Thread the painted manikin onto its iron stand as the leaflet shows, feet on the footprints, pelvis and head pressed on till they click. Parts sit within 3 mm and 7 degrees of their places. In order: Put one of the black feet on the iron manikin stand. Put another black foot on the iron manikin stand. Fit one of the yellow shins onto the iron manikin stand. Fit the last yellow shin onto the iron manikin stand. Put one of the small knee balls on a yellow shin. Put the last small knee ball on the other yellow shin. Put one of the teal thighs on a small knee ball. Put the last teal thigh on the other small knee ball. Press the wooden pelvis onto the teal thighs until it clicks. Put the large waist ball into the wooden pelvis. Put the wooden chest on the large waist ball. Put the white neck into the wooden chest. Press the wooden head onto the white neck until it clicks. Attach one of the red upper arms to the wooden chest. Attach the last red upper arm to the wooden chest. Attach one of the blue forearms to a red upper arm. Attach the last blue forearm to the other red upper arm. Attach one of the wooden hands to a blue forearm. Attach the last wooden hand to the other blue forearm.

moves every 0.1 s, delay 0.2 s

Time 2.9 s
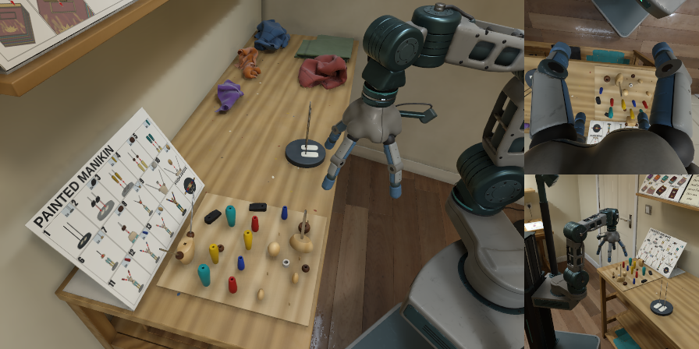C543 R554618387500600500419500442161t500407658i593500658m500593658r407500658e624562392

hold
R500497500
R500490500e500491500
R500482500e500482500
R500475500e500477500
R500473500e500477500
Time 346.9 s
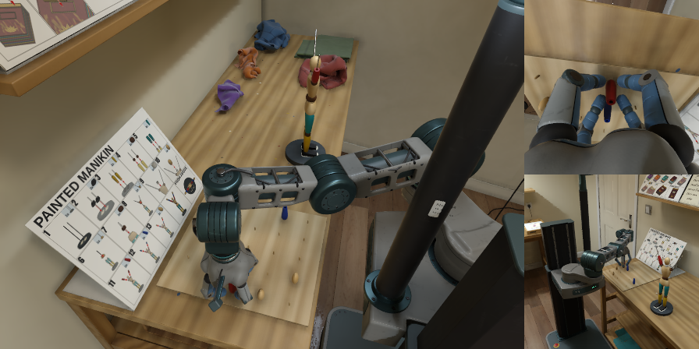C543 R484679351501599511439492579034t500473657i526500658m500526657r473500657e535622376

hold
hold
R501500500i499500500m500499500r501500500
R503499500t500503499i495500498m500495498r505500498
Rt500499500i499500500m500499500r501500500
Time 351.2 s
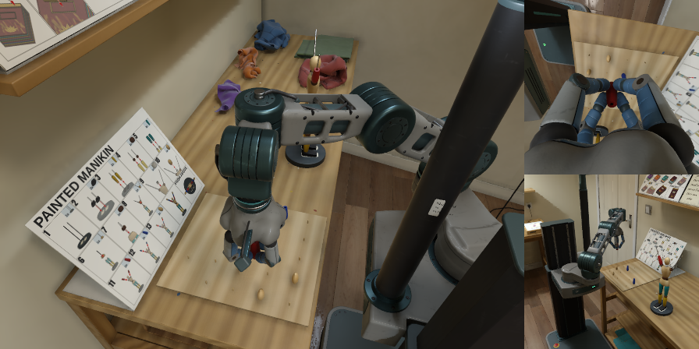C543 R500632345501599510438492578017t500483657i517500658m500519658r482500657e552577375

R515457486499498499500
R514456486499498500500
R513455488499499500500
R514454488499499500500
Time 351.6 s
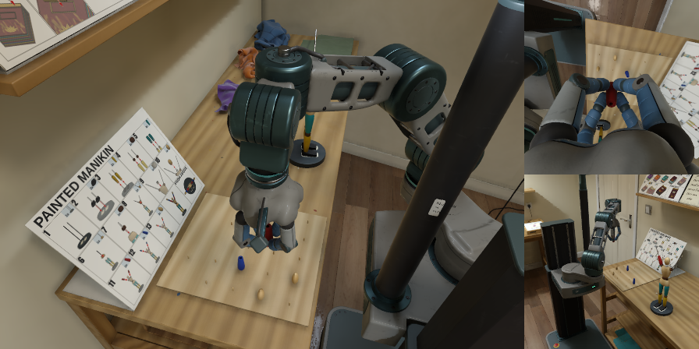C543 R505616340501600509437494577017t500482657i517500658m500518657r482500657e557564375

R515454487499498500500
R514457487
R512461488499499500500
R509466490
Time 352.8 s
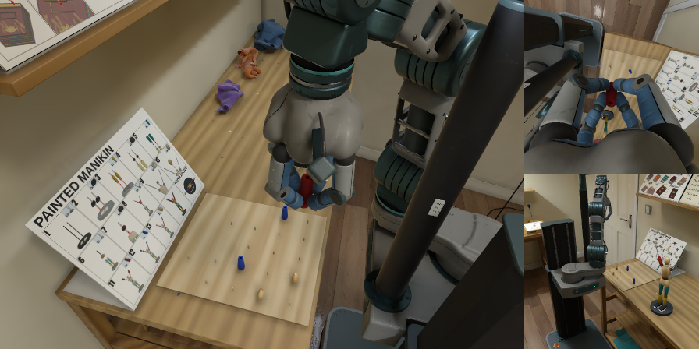C543 R517579330501600505434497575017t500482657i517500658m500518657r482500657e564549367

hold
hold
Rt500503499m500496498 B503500500
B509500500
B515500500
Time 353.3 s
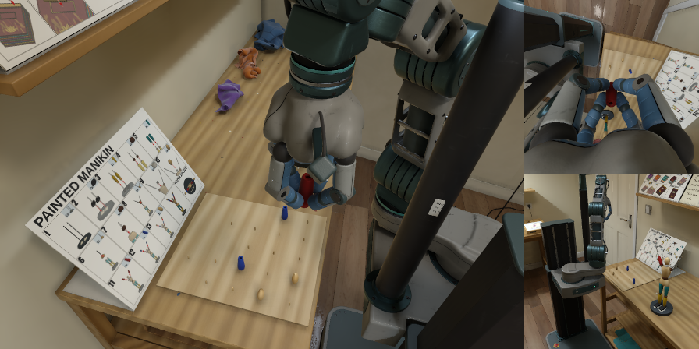C543 R517579330501600505434496575017t500482657i517500658m500518657r482500657e564549367

B522500500
B528500500
B533500500
R500500501 B539500500
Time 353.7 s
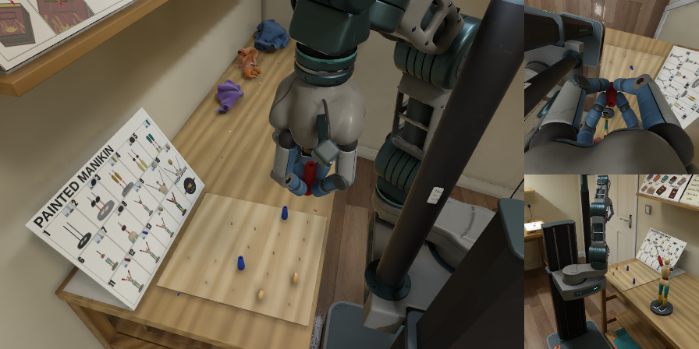C543 R519579337501600505434496575017t500483657i517500658m500518657r482500657e566549373

B544500500
B549500500
B554500500
B558500500
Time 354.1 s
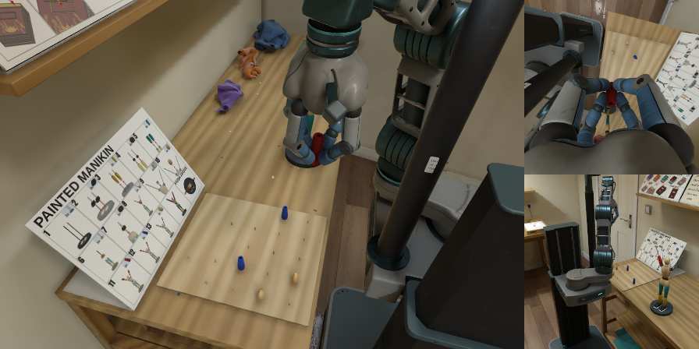C543 R523579354501600505434496575017t500483657i517500658m500518657r482500657e570549389

B561500500
B564500500
B567500500
B569500500
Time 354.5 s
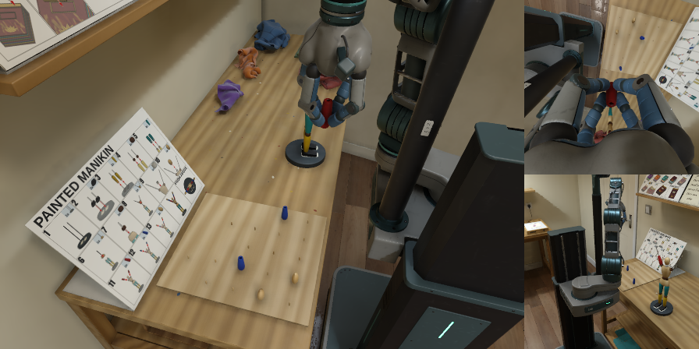C543 R531579383501600505434496575017t500483657i517500658m500518657r482500657e579549420

B571500500
B572500501
B572500501
B572500500
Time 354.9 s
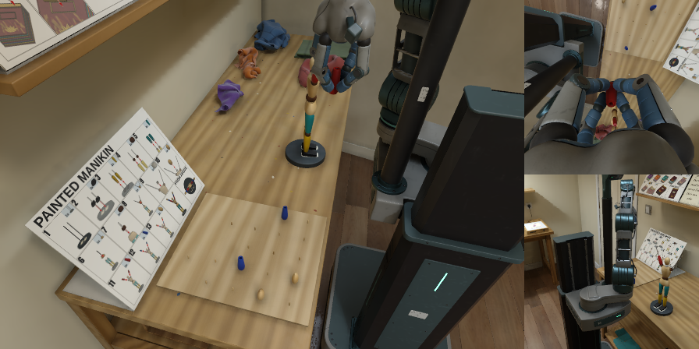C543 R540579413501600505434496575017t500483657i517500658m500518657r482500657e587549450

B571500500
B570500500
B568500500
B565500500
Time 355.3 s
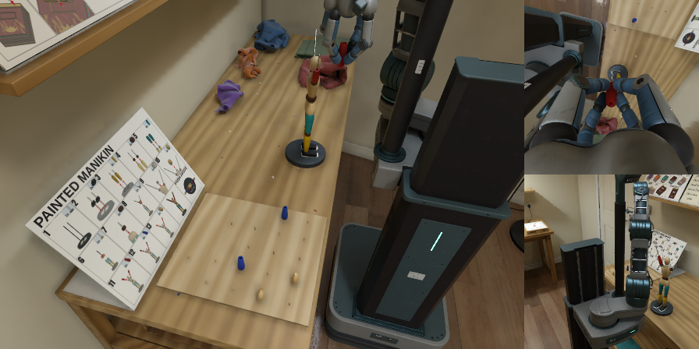C543 R548579444501600505434497575017t500483657i517500658m500518657r482500657e596549481

B563500500
B560500501
B555500501
B551500500
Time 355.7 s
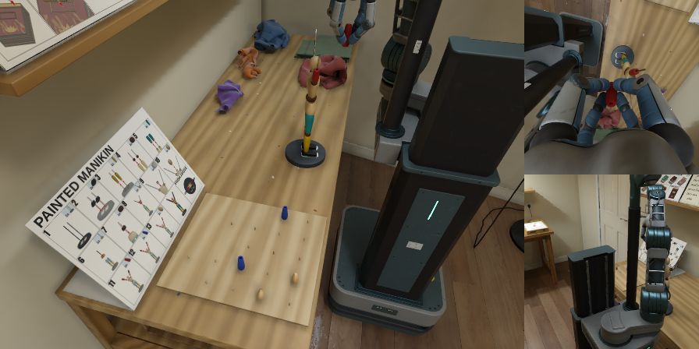C543 R555579467501600505434497575017t500483657i517500658m500518657r482500657e601549502

B547500500
B541500500
B536500500
B530500500
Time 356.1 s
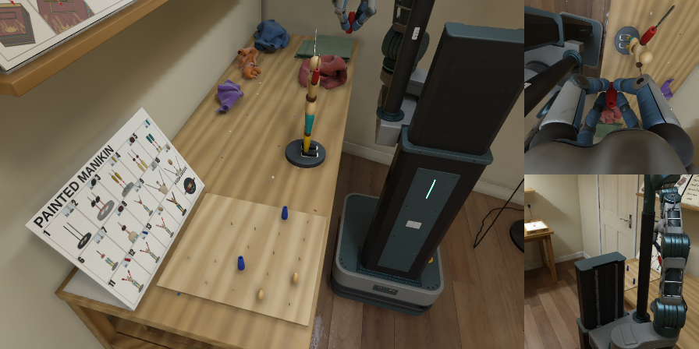C543 R560579489501600505434497575017t500483657i517500658m500518657r482500657e607549524

B524500500
B518500500
B512500500
B506500500
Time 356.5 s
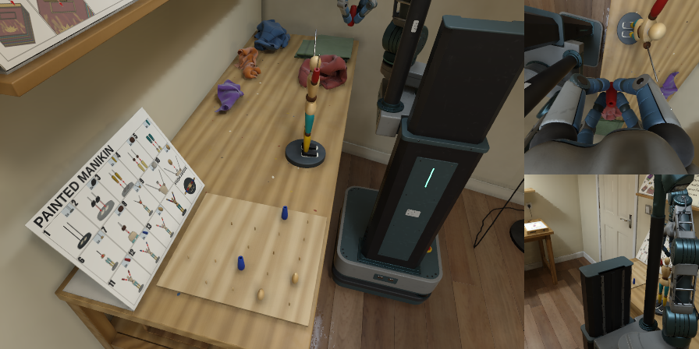C543 R564579501501600505434497575017t500483657i517500658m500518657r482500657e611549537

hold
hold
hold
hold
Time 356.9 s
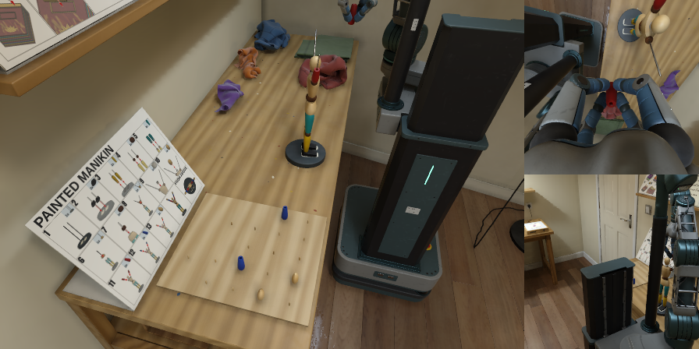C543 R564579503501600505434497575017t500483657i517500658m500518657r482500657e612549540

R499500500499500500500
R497500499498500500500
R494501500496500500500
R492501501494500501500
R490501503492500501500
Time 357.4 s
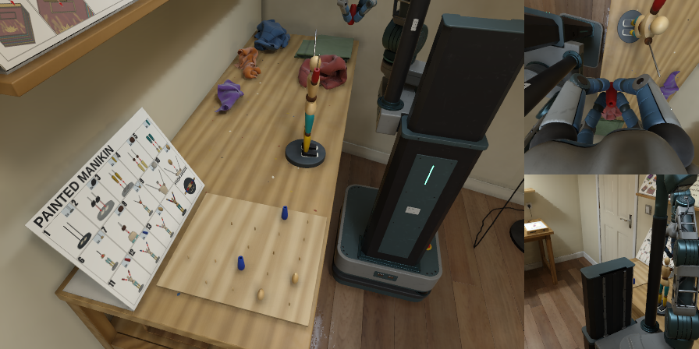C543 R564579503501600504434498575017t500483657i517500658m500518657r482500657e612549540

R488501504491500501500
R486500503491500501500
R486500502491500501500
R487500503492500501500t500503498i495500498m499496498
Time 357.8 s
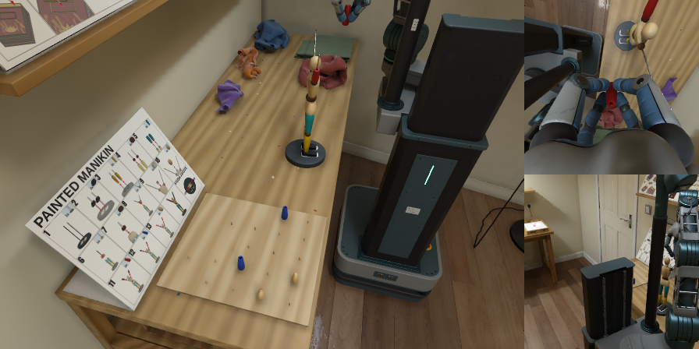C543 R559579503500600493434505575017t500483657i517500658m500518657r482500657e612549542

R488500503492500501500
R486500503492500502500
R484500502493500502500
R483500502493500501500
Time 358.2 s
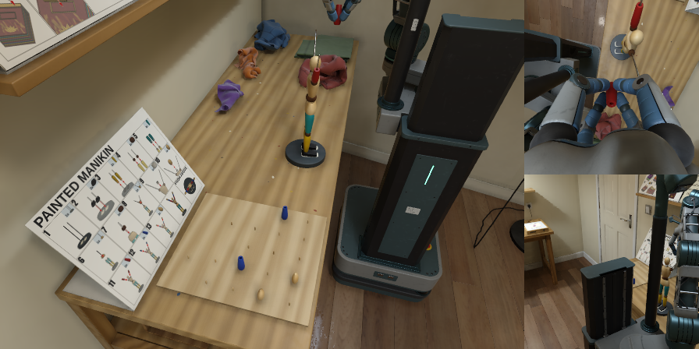C543 R554579504499598480434515573017t500483657i517500658m500518657r482500657e610550542

R483500501493500500500
R484501502494500500500
R485502501495500501500
R487503501495500501500
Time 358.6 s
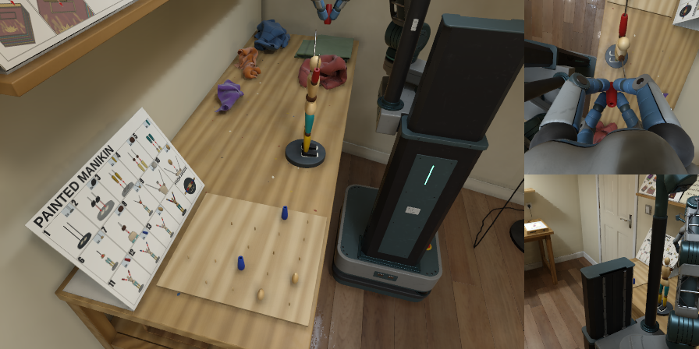C543 R547579504498595469434522571017t500483657i517500658m500518657r482500657e603553540

R490502501496500500500
R493503502497500500500
R496503501
hold
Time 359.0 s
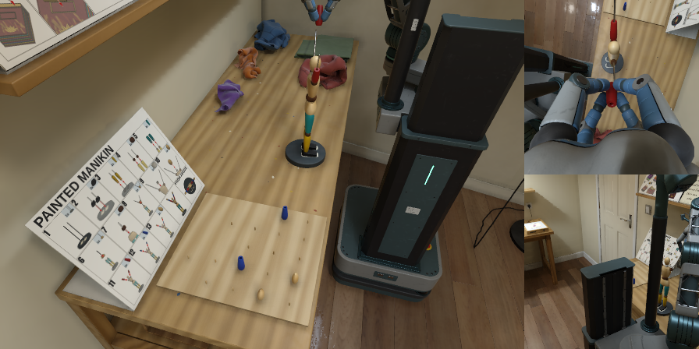C543 R540580505498593462433527570017t500483657i517500658m500518657r482500657e596557539

hold
R500502499
R500504499499501500500
R500504499
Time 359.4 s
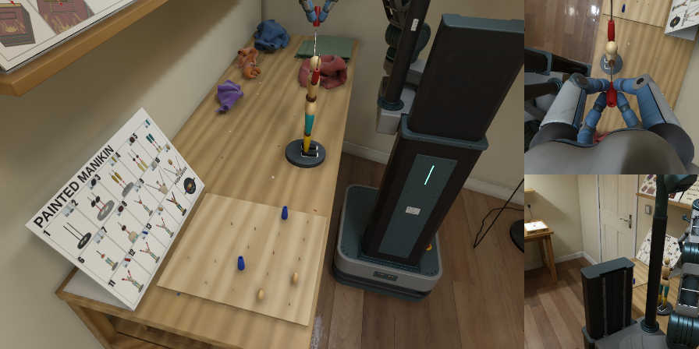C543 R540581505498592462433527569017t500483657i517500658m500518657r482500657e596557539

R500503500
hold
R500501500
hold
